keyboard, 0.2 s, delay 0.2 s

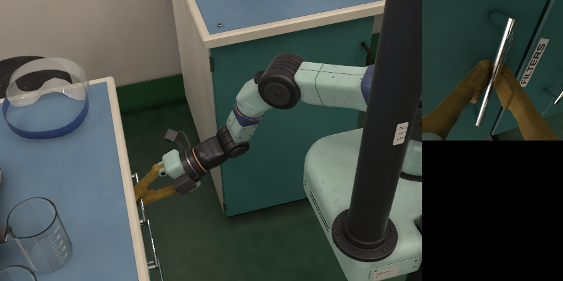R -208 837 685, -87 44 -21, 43 90 10, 3. Camera 889, -5 71 70, 100 7 0

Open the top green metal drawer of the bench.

> d5 w2 x3
